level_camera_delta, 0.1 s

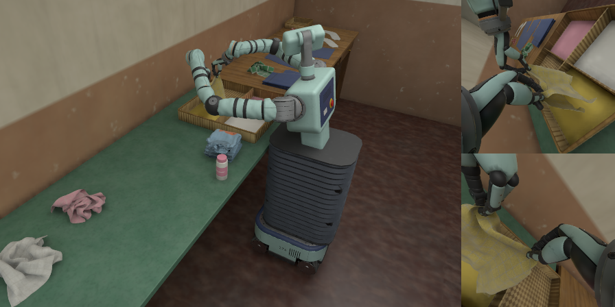R -65 776 1770, -7 100 4, -87 -8 49, 0, tips 18 33 105, 18 42 105, 4 38 104. L -125 774 1659, -13 99 7, -49 0 -87, 0, tips 14 -46 102, 19 -54 105, 4 -30 100. Base. Camera 1016, 1 60 80, 100 -2 0

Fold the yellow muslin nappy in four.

R500498501500500500500t498529484i498482490m500492495 L500499500500500500500t503478487i498519493m500500500 B500500500
